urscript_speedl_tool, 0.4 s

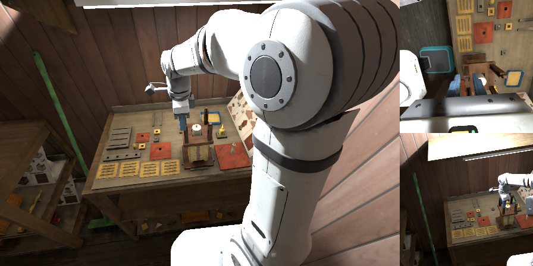R -63 432 459, 0 100 1, -14 -1 99, 29. Head -6 46. Camera 722, 0 72 69, 100 0 0

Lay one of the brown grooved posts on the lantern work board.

speedl(in_tool([-0.015, -0.003, 0.070, 0.01, 0.01, 0.01]), a=5)
rq_move(187)
set_head([0.00, 0.00])
